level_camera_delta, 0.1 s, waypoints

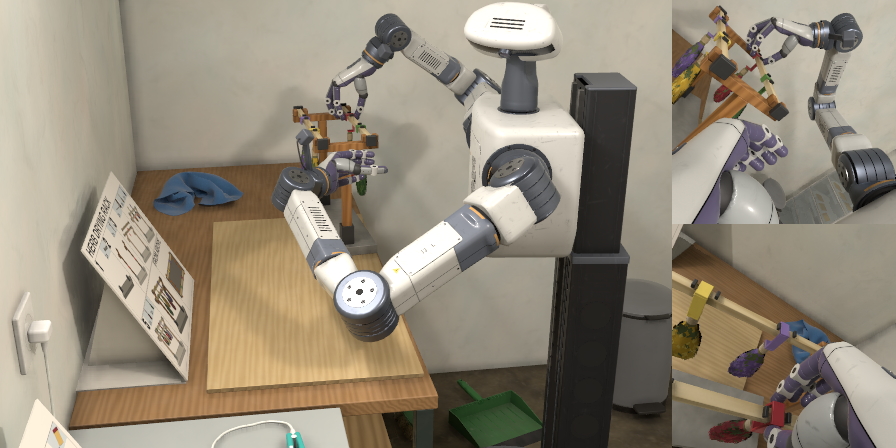R 20 543 2111, -2 100 0, -100 -2 6, 24, tips 14 28 124, 20 59 126, 4 74 126, -13 75 122, -27 77 110. L 70 561 1770, 97 5 25, 25 -1 -97, 74, tips 15 -2 125, 21 -91 125, 4 -91 125, -13 -92 122, -28 -94 108. Base. Camera 827, -1 37 93, 100 2 0

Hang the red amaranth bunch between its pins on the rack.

R500500500500500500505t500497500i500503500m500503500r500504500l500503500 L500500500500499501501t501500500i500500500m500501500r500500500l500500500 B500500500
